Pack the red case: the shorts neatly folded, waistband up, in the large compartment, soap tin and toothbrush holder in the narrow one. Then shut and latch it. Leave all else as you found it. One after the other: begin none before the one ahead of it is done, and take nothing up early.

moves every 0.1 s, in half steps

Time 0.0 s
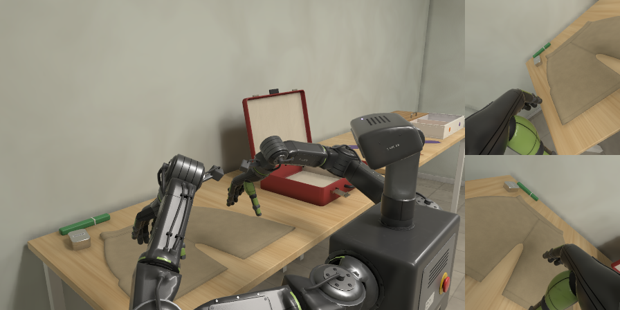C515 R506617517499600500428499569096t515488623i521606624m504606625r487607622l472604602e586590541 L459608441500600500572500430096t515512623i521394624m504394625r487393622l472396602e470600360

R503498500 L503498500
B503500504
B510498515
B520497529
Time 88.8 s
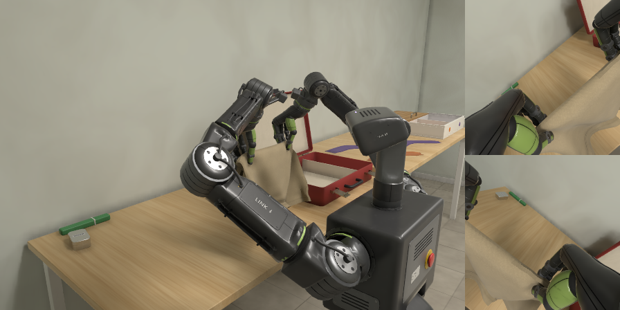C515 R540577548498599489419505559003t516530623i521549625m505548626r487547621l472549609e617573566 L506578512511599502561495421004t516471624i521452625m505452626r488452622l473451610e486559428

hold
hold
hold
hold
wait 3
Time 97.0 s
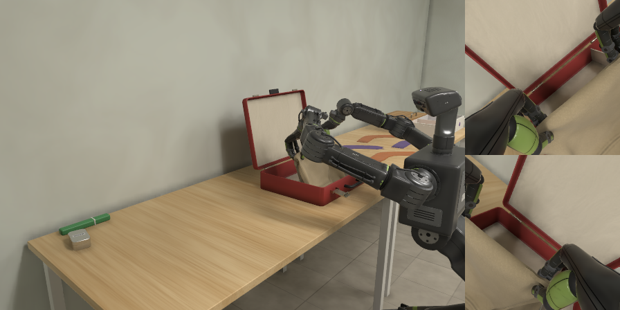C515 R603615684498599489419505559003t516530623i521549625m505548626r487547621l472548609e695592681 L569616648510599501561495421004t516471624i521452625m505452626r488452622l473451610e570580553

R501496499
hold
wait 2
R491514511500500497500 L488514508499500499500
R479530522499500496500 L478530520497500497500e503514521
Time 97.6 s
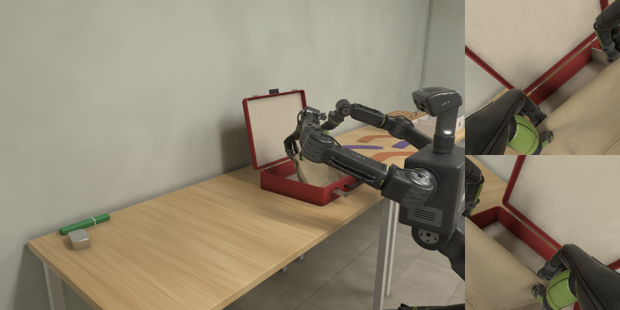C515 R601617686499599489419506559003t516530623i521549625m505548626r487547621l472548609e694593681 L568618649511599501561494421004t516471624i521452625m505452626r488452622l473451610e569581554

R472544529497500497500 L471544527497500497500
R469550531497500497500 L468548530497500497500
R469552531496502496500 L466552531496500496500
R469554531495502494500 L466554531495500494500
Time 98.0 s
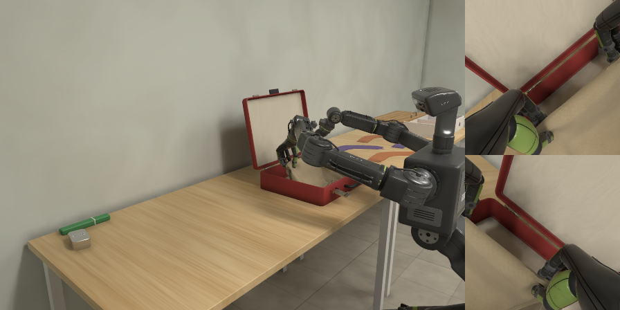C515 R594628692503599485420511559003t516530623i521549625m505548626r487547621l472548609e688598680 L560629656514599497561489422004t516471624i521452625m505452626r488452622l473451610e571587561

R471554530495500494500 L469554529496500493500
R471552527495500494500 L472552526496500493500
R475550523495500494500 L475548523495500494500
R481544521496500496500 L478544520495500494500
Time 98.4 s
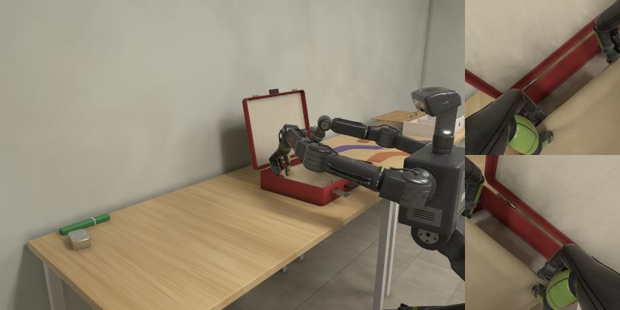C515 R588640698507598480420518558003t516530623i521549625m505548626r487547621l472548609e679603677 L554641662520598493560482422004t516471624i521452625m505452626r488452622l473451610e574595570

R487536515497500494500 L485538514496500496500
R490528510499500496500 L491528508497500497500
R494520505 L493520504
R497514503 L496514501
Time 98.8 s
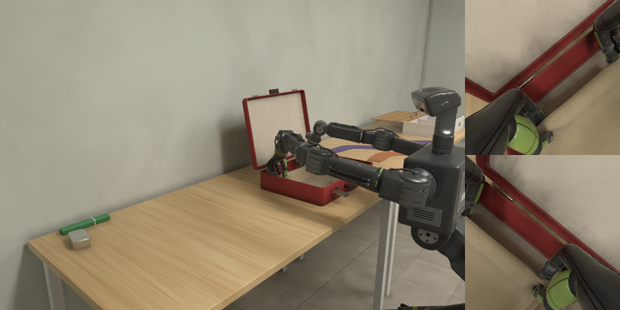C515 R586646700510597479421521557003t516530623i521549625m505548626r487547621l472548609e674606675 L552647664522597491559479422004t516471624i521452625m505452626r488452622l473451610e577599576

L500508500
R501500499
hold
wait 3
L502494496
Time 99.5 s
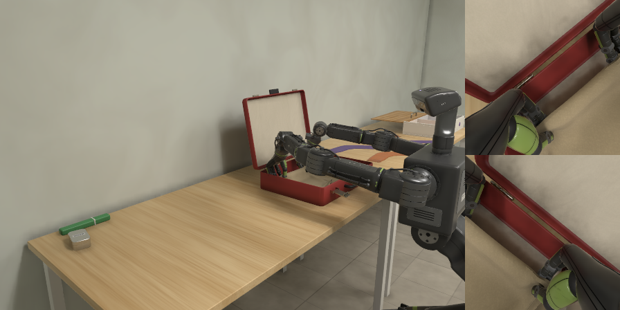C515 R586647700510597479421520557003t516530623i521549625m505548626r487547621l472548609e674606675 L552648664522597491560479422004t516471624i521452625m505452626r488452622l473451610e577600576

hold
hold
hold
Rt502529488i498484492m500493495r500503501l499503501 Lt502469488i498515493m500507495r499498500l498497500
Rt500511497i500503500m499510500r499512502l497514502 Lt500487496i500496500m498490500r499490501l497489502
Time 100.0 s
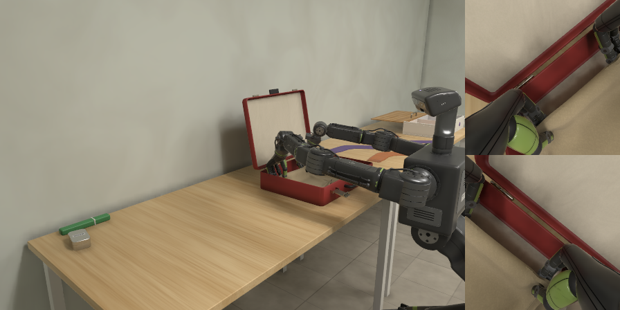C515 R586647700510597479421520557003t516530623i521549625m505548626r487548621l472549610e674606675 L552647664522597491560480422004t516471624i521452625m505452626r487452622l473451610e577600576

Rt499489501i500526502m499524501r498529502l498527501 Lt499509501i500474502m498475502r499472501l498470501
Rt498480501i500530500m499534501r500530501l501528500 Lt499519501i500472501m499469500r499471501l501469499
Rt498476501i499526498m500526498r501520499l502519499 Lt499524501i499469498m500476498r501480499
Rt499487500i499514498m500513498r502508498l501511498 Lt499513500i500485498m500487498r502491498l502490498
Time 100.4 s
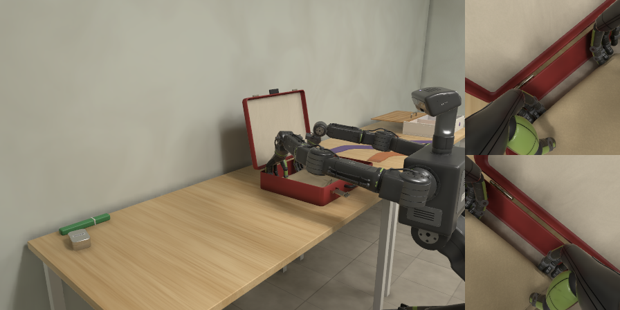C515 R586647701510597479421520558049t515515624i522578626m504580626r487578623l471579611e674606675 L552647664522597491560479422048t515485625i521423626m504422626r486422623l472419610e577600576

Rt500496500i499505499m500502499r501504498l502506498 Lt500504500i500494499m500496499r501495498
Rt501501500i500501500r500503499 Li500501500
Lt500499500
Rt500501500
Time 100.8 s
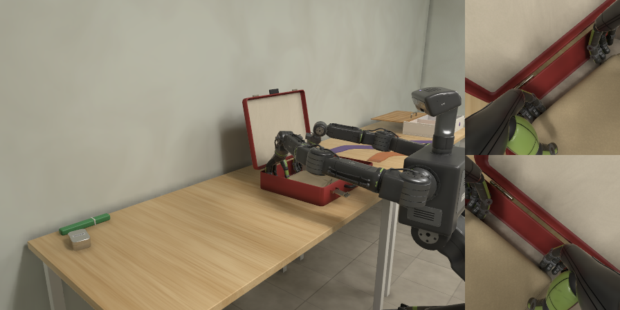C515 R586647701510597479421520557056t515511624i521583625m504583625r488582621l473585609e674606675 L552647664522597491560479422057t515489624i521417625m504418625r487417621l472415609e577600576

R501498499501500501500e503494500 L500498497501500501500
R500498497504500504500 L500498497504500504500
R500496497505500506500 L500498497505500506500
R502496496505500506500 L501498499507500507500e491494487
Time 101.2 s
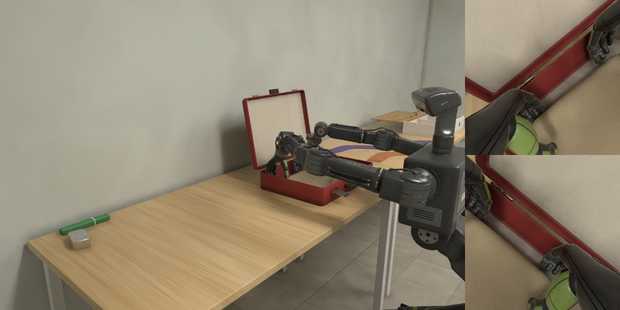C515 R586647701507598481420517558056t515511624i521583625m504582625r487582621l473585609e676605676 L552648664519598493560483422056t515489624i521417625m504418625r487417621l472415609e576600574

R501498499505500506500 L500498497507500507500e491492487
R501498499507500507500 L500496497505500506500
R501498499507500507500 L500496497505500506500
R500496500507500507500 L501496499508500506500
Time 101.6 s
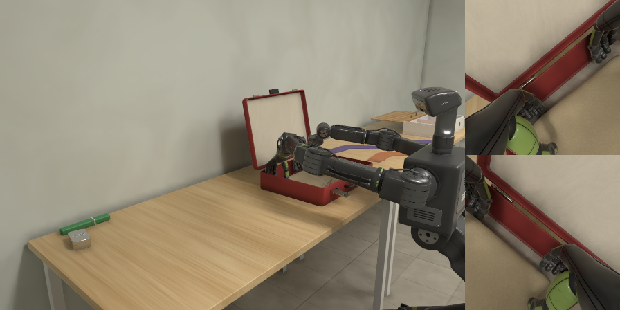C515 R586647701503599486420511559056t515511624i521583625m504582625r487582621l473585609e679606678 L551647664515599497561489421056t515489624i521418625m504418625r487417621l472415609e574598571

R500496497505500506500 L501496499508500506500
R500496500505500506500 L499496499505500506500
R500496500505500506500 L500496500505500506500
R500496500507500507500 L499496501507500507500
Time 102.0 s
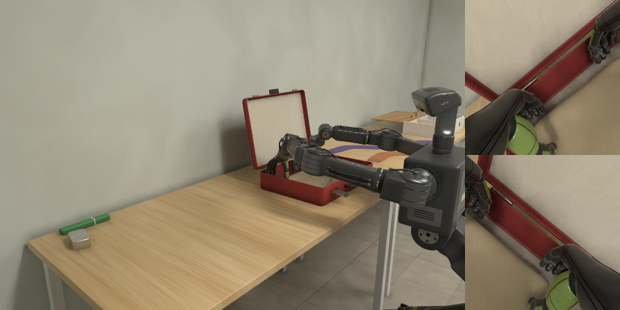C515 R585646701497600490419503559056t515511624i521583625m504582625r487582621l473585609e682607679 L551647665509600503561496421056t515489624i521418625m504418625r487417621l472415609e572598568

R497496500507500507500 L499496499507500507500
R497494500507500507500 L499494499507500507500
R497492500507500507500 L497494500505500506500
R499492501505500506500m500502500 L499496501507500504500
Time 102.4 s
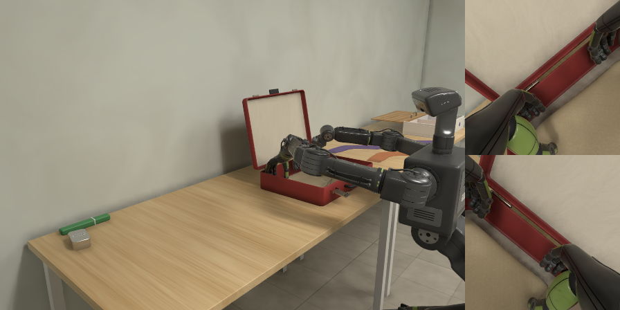C515 R584646702492600496419496559055t515511624i521583625m504581625r487582621l473585609e684608680 L550646665504600507561503421056t515489624i521418625m504418625r487417621l472415609e571597566

R499492501505500506500 L499494501508500506500
R499490501507500507500 L499492499507498507500
R497486503505500506500m500504499 L497486500505500506500
R497480503504500504500m500502499 L499480501504500504500
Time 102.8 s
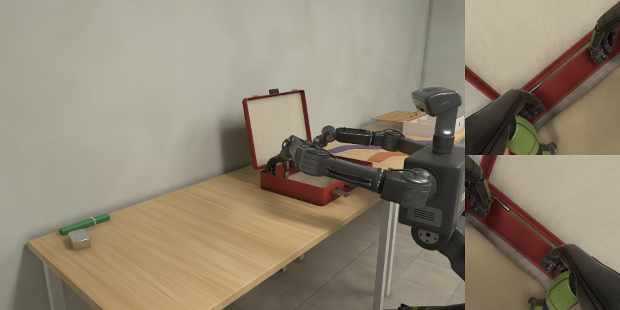C515 R584644703487599500420490559055t515511624i521583625m504581625r487582621l473585609e686608681 L550645666499599512561510421056t515489624i521418625m504418625r487417621l472415609e570597564

R497470503m500503500 L499470501
R499462501 L500462500501500501500
R502454496 L502456496
R507444490 L507448490e504470496
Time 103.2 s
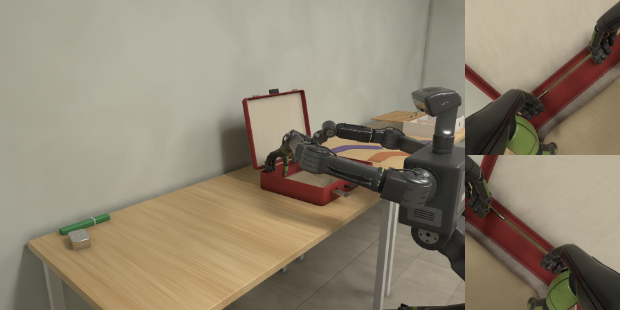C515 R583637703486599501420488559057t515511624i521583625m504584625r487582621l473585609e686605680 L549637667498599514561512421056t515489624i521418625m504418625r487417621l472415609e570594564

R516438482m500499500 L516438482499500499500
R526434473496500496500e513460499 L526434473496500496500
R535436465493500493500e513460499 L537438463493500493500
R544440456492500491500 L546440455492500491500
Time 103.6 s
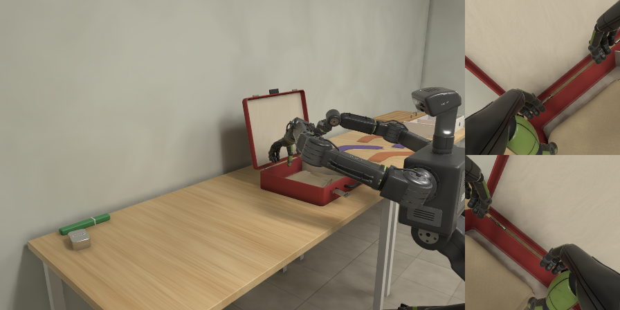C515 R589623698488599499420491559056t515511624i521583625m504583625r487582621l473585609e689597681 L555624661501599511561508421056t515489624i521418625m504418625r487417621l472415609e571586560

R548450452490500490500 L547450451489500491500
R548460452490500490500 L547460451489500491500
R543472458490500490500 L543472458490500490500e501476480
R532484467492500491500 L532484467492500491500
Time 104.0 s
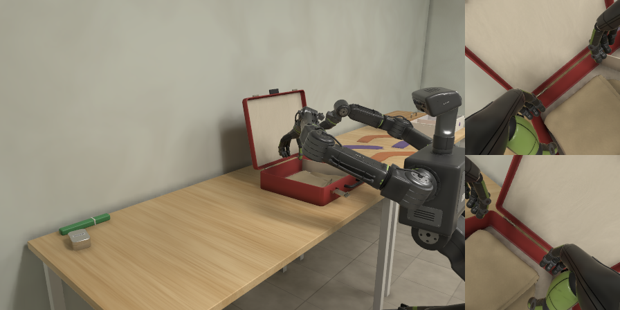C515 R599615688495600492419501559056t515511624i521583625m504583625r487582621l473585609e694592681 L565615651508600504562499421056t515489624i521418625m504418625r487417621l472415609e570579554

R519492479495500494500 L519492479495502494500
R509496492 L509496492
L503498497
hold
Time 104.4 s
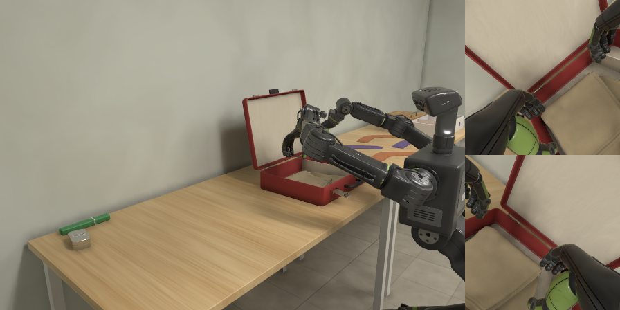C515 R602614685498599489420505559056t515511624i521583625m504583625r487582621l473585609e695592681 L568614649511599502561495421056t515489624i521418625m504418625r487417621l472415609e570579553

hold
L500498497
R500498497
R500498494
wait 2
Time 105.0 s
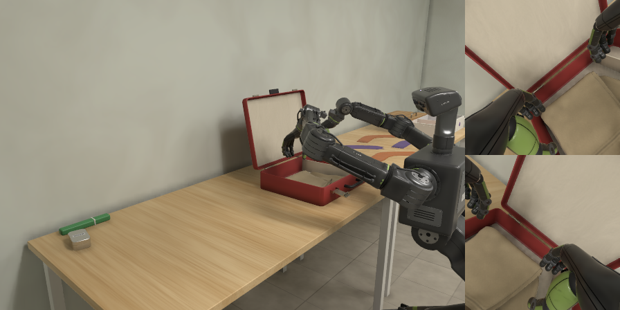C515 R602614685498599489420505559056t515511624i521583625m504583625r487582621l473585609e694592681 L568614649511599502561495421056t515489624i521418625m504418625r487417621l472415609e570579553

L500498497
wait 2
B501503501
B504508503
B506513506
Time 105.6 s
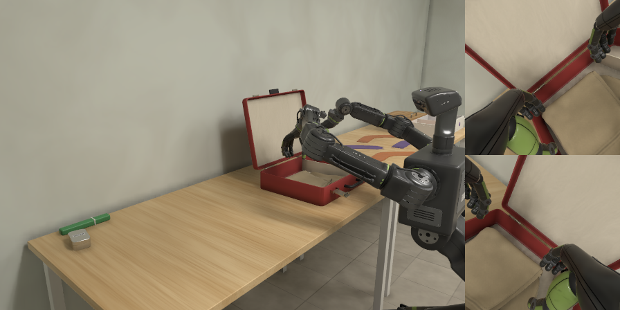C515 R600614684498599489419505559056t515511624i521583625m504583625r487582621l473585609e692592681 L567614648510599502561495421056t515489624i521418625m504418625r487417621l472415609e569579552

B508519509
B511525511
B514530512
B516534514
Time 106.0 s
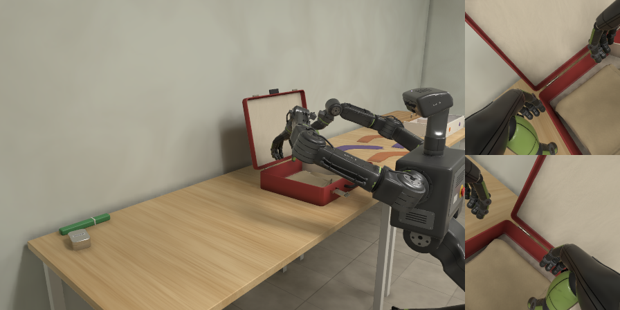C515 R585614677498599489417505556056t515511624i521583625m504583625r487582621l473585609e678592676 L553614639510599502564495423056t515489624i521418625m504418625r487417621l472415609e558579543

B517539517
L501498499 B519544519
B521548520
B522551522
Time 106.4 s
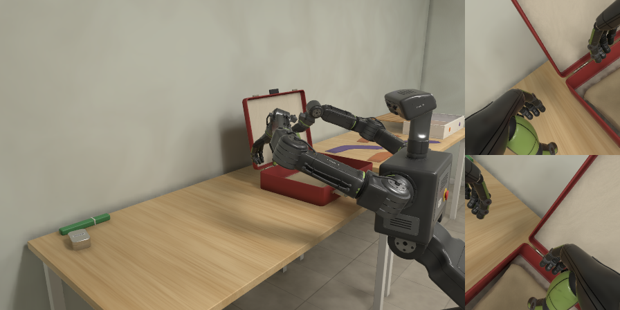C515 R560614663499599489414505552056t515511624i521583625m504583625r487582621l473585609e652592667 L529615623510599503568495427056t515489624i521418625m504418625r487417621l472415609e540579528

B524555523
B525558525
B526561526
B527563527
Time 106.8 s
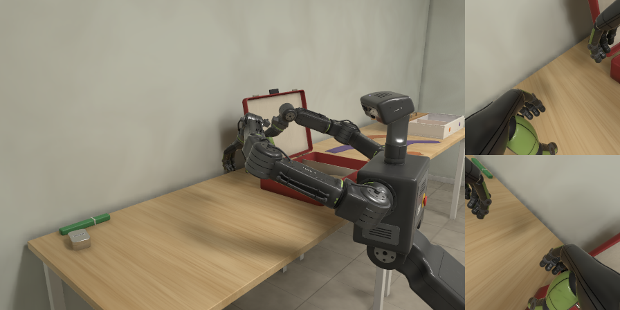C515 R527614642500599489411505545056t515511624i521583625m504583625r487582621l473585609e619592653 L500615600510599503573495432056t515489624i521418625m504418625r487417621l472415609e518579506

B528565527
B528565527
B528566528
B528566528
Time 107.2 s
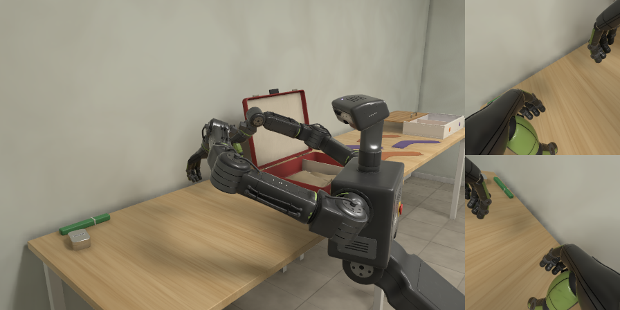C515 R492614615501599489407505537056t515511624i521583625m504583625r487582621l473585609e583592634 L468615571510599504579495439056t515489624i521418625m504418625r487417621l472415609e495579479

B528566528
B528565528
B528564528
B527562527
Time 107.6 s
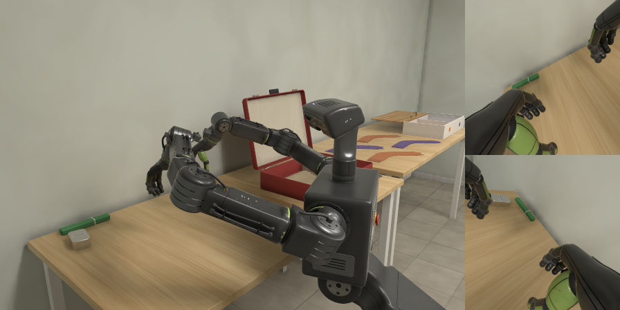C515 R459614585502599489404505529056t515511624i521583625m504583625r487582621l473585609e548592612 L439615539509599505584495446056t515489624i521418625m504418625r487417621l472415609e473579449

B526560525
B525558524
B523555523
B522552522
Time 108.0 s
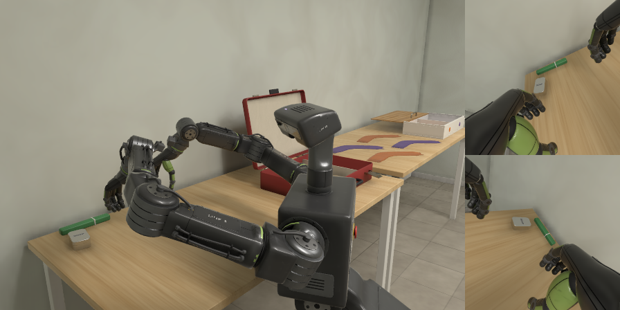C515 R432614556503599490402505522056t515511624i521583625m504583625r487582621l473585609e519592590 L416615509509599506588495452056t515489624i521418625m504418625r487417621l472415609e457579422

B521548521
B519543519
B517538516
B515534514
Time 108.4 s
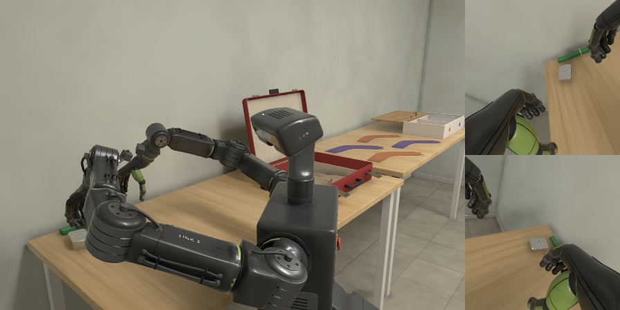C515 R415614534503599490401505516056t515511624i521583625m504583625r487582621l473585609e498592572 L401615487509599507590495457056t515489624i521418625m504418625r487417621l472415609e446579401

B513529512
B511524511
B509519508
R503498503 B506514506
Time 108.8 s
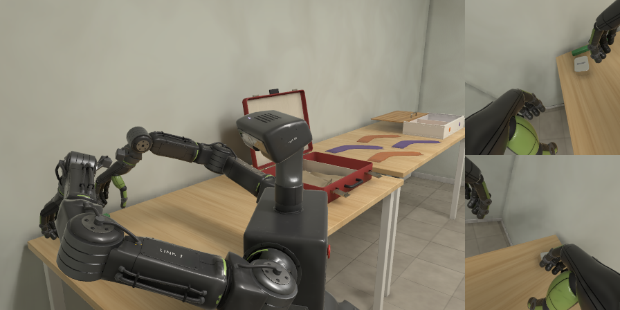C515 R403614518504599490401505513056t515511624i521583625m504583625r487582621l473585609e486592561 L391615470508599507592495460056t515489624i521418625m504418625r487417621l472415609e440579388

B503508503
hold
hold
hold
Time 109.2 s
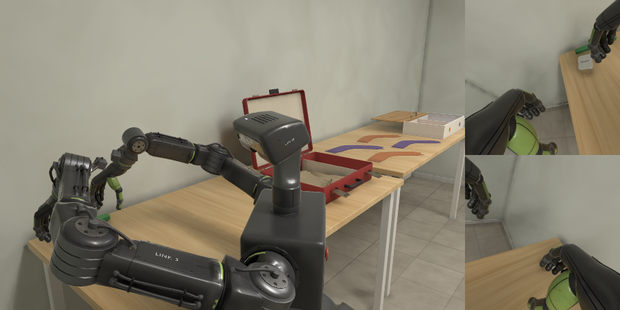C515 R402614516503599490401505512056t515511624i521583625m504583625r487582621l473585609e484592559 L390614468508599507592495461056t515489624i521418625m504418625r487417621l472415609e439579386

hold
hold
hold
hold
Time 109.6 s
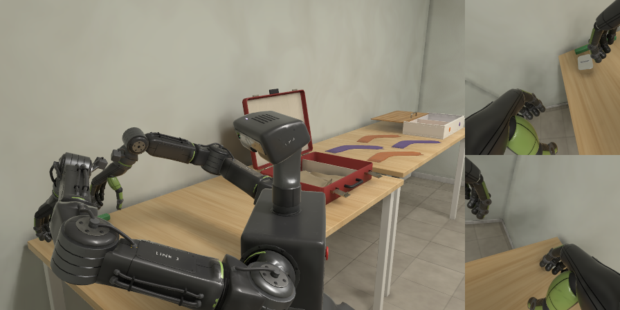C515 R402614516504599490401505512056t515511624i521583625m504583625r487582621l473585609e484592559 L390615468508599507592495461056t515489624i521418625m504418625r487417621l472415609e439579386

hold
R490500507504492502500t500492500i500508500m500508500r500509500l500505500
R475502515508484503500t500482500i500517500m500518500r500518500l500513497
R468506519508480503500m500516500
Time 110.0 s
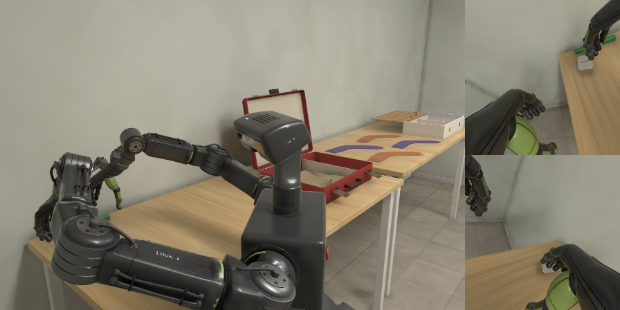C515 R398615519503600494400503504081t515499625i521595625m504595626r487595622l473594607e483592558 L390615468508599507592495461056t515489624i521418625m504418625r487417621l472415609e439579386

R467506520508480503500i500509500l500508497
R468508521510482505500r500503500l500504498
R465508521508482506500
R464510523508482506500
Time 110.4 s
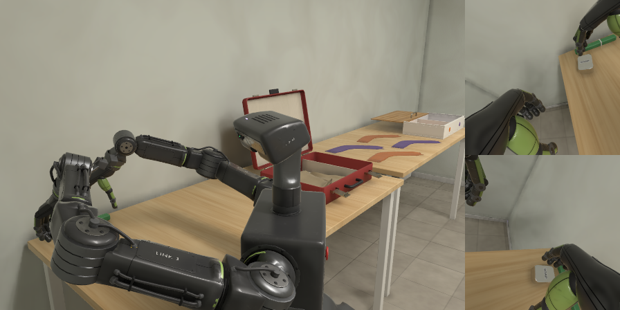C515 R390617524501600501401501490092t515493624i521600625m504600625r487601622l473599605e480594555 L390615468508599507592495461056t515489624i521418625m504418625r487417621l472415609e439579386

R464514523510480505500
R462516524510480505500l499502499
R462518524510482505500
R464520523510482505500
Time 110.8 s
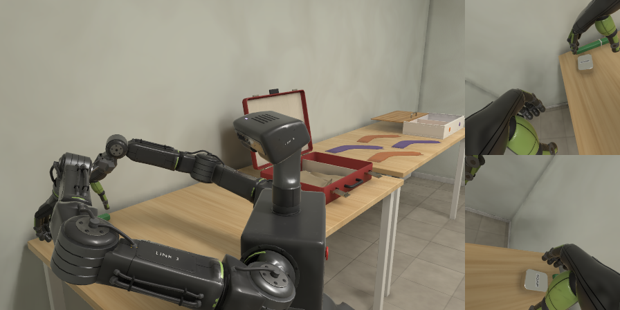C515 R381621530497600508403499475092t515493624i521600625m504600625r487601622l472599605e476596551 L390615468508599507592495461056t515489624i521418625m504418625r487417621l472415609e439579386

R465522521510482505500
R468526521510482505500
R470526520510480505500
R471530519508480503500
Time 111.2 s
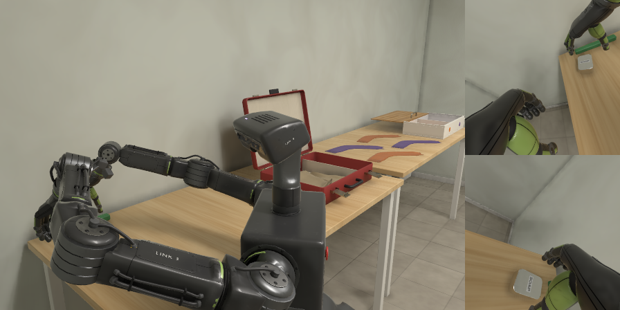C515 R373628535493599514408499461092t515493624i521600625m504600625r487601622l472599605e471599544 L390615468508599507592495461056t515489624i521418625m504418625r487417621l472415609e439579386

R474530516507482504500
R480532513510482505500
R483532514510480505500
R485530511510480505500
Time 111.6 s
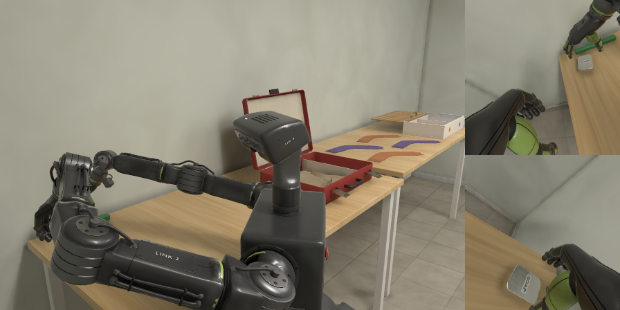C515 R368635539488598518415500448092t515493624i521600625m504600625r487601622l472599605e466601537 L390615468508599507592495461056t515489624i521418625m504418625r487417621l472415609e439579386

R490526507510482505500
R496514504
hold
R504496499501500501500
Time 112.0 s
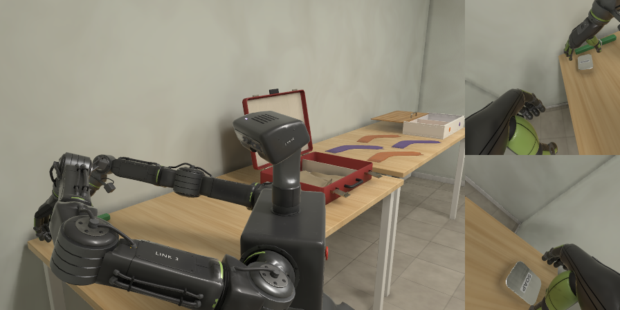C515 R366638540485597521418500442092t515493624i521600625m504600625r487601622l472599605e464602532 L390615468508599507592495461056t515489624i521418625m504418625r487417621l472415609e439579386

hold
R504500499
hold
hold
hold
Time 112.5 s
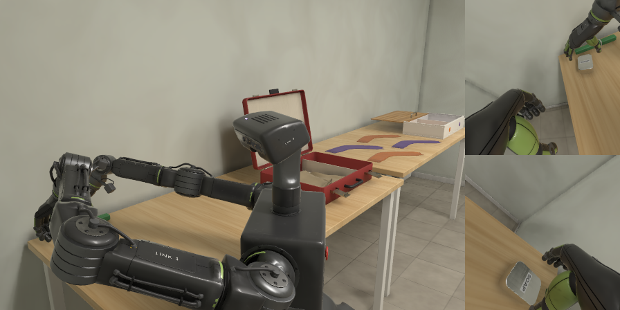C515 R366638540485597521418500442092t515493624i521600625m504600625r487601622l472599605e465602533 L390615468508599507592495461056t515489624i521418625m504418625r487417621l472415609e439579386

R506498497
hold
R506498500
hold
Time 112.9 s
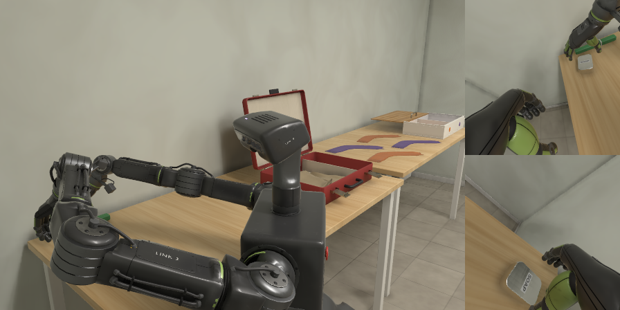C515 R367638540485597521418500442092t515493624i521600625m504600625r487601622l472599605e465603534 L390615468508599507592495461056t515489624i521418625m504418625r487417621l472415609e439579386

hold
R504506499
R504514499
R504522499
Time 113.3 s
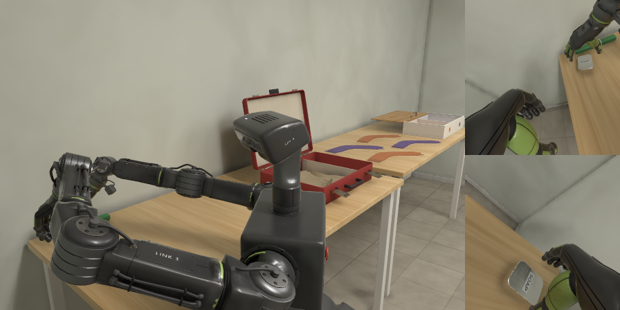C515 R367640540485597521418500442092t515493624i521600625m504600625r487601622l472599605e465604535 L390615468508599507592495461056t515489624i521418625m504418625r487417621l472415609e439579386

R504524499
R504528502
R504528502
R504528499
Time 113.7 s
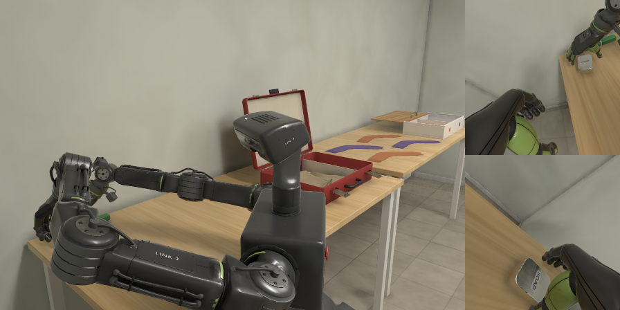C515 R367647540485597521418500442092t515493624i521600625m504600625r487601622l472599605e466608537 L390615468508599507592495461056t515489624i521418625m504418625r487417621l472415609e439579386

R503526497
R503522500
R503518500
R503508500
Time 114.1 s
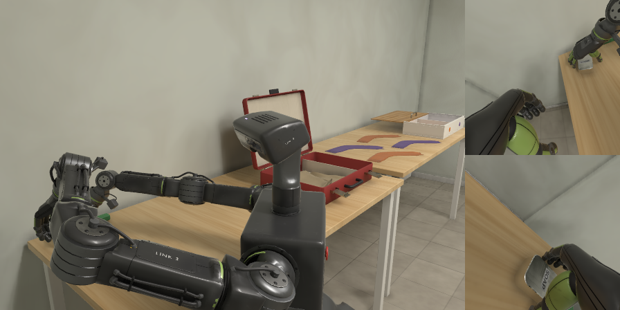C515 R367652540485597521418500442092t515493624i521600625m504600625r487601622l472599605e466611538 L390615468508599507592495461056t515489624i521418625m504418625r487417621l472415609e439579386

hold
hold
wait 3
R503496500
hold
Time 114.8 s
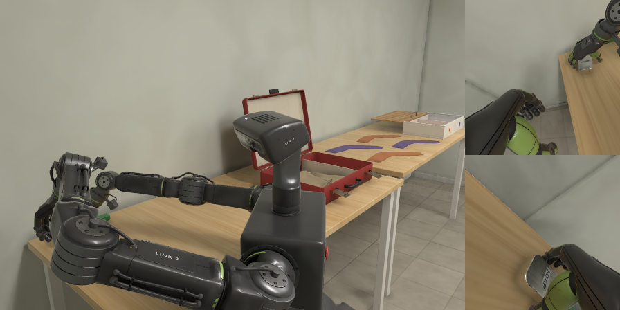C515 R367653540485597521418500443092t515493624i521600625m504600625r487601622l472599605e466611538 L390615468508599507592495461056t515489624i521418625m504418625r487417621l472415609e439579386

R503496497
hold
Rt500506500i500495500m500495500r500495500l500495502
hold
Rt500505500i500496500m500495500r500495500l500495502
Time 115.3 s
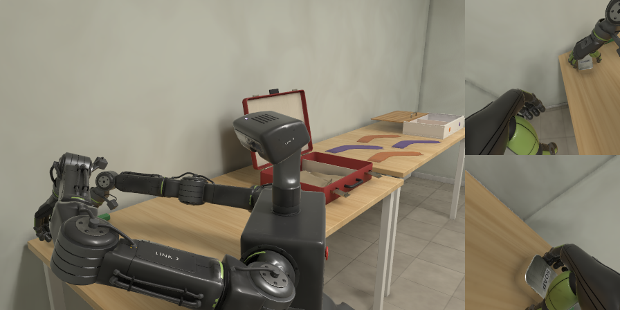C515 R367652540485597521418500442082t515499624i521595626m504596625r487597622l473591608e466611538 L390615468508599507592495461056t515489624i521418625m504418625r487417621l472415609e439579386

Rt500505500i500496500m500495500r500495500l500494501
Rt500505500i500496500m500495500r500495500l500495501
Rt500505500i500496500m500495500r500495500l499497500
Rt500505500i500496500m500495500r500495500l499501499
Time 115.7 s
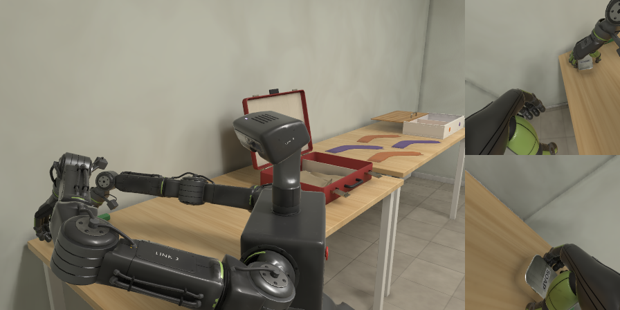C515 R367652540485597521418500442071t515504624i521591626m504590625r487591622l473583611e466611538 L390615468508599507592495461056t515489624i521418625m504418625r487417621l472415609e439579386

Rt500505500i500496500m500495500r500495500l499503498
Rt500505500i500496500m500495500r500495500l499504498
Rt500505500i500496500m500495500r500495500l499507498
Rt500505500i500496500m500495500r500495500l499508498
